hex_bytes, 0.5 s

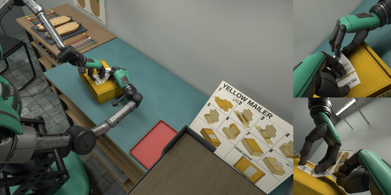R -118 722 756, -51 47 73, -26 -88 39, 0, tips 14 41 124, 21 53 125, 4 52 125, -12 47 122, -28 49 109. L -189 733 729, 5 100 3, -81 6 -58, 22, tips 13 -28 124, 21 -65 125, 5 -65 125, -12 -66 121, -28 -68 109. Base. Camera 826, 7 76 64, 100 -10 0

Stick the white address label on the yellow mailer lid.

7FC8387DA800800800DFF80377780B8038748067FE88280B80089D80580087E80080A80C836800800800BF080F7FB8027FF7F18017F38017FA800800800800800800800800800
